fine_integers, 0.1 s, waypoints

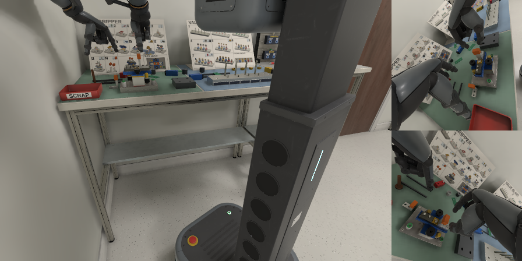R 517 90 1015, -1 -3 -100, 88 -47 1, 15, tips 17 25 123, 25 68 124, 6 44 74, -13 40 66. L 588 221 1006, 0 -1 -100, -33 94 0, 71, tips 17 13 122, 29 -105 124, 6 -44 75, -13 -40 66. Base. Camera -278 454 1104, 68 -55 -48, -63 -78 1
51694,8961,101487,26740,16006,-398,1474,1702,2458,12288,2541,6770,12429,560,4393,7411,-1311,4018,6600,58780,22128,100555,5306,-30930,84,7138,1658,1329,12171,2898,-10519,12374,560,-4398,7519,-1311,-4025,6637,0,0,0

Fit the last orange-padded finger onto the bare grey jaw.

51518,3964,100487,23193,21036,-294,1973,1704,2071,12396,2555,7221,12536,560,4359,7479,-1315,4019,6634,58834,22060,100503,5457,-30890,23,7053,1673,1328,12177,2883,-10554,12398,560,-4409,7565,-1329,-3998,6605,0,0,-1
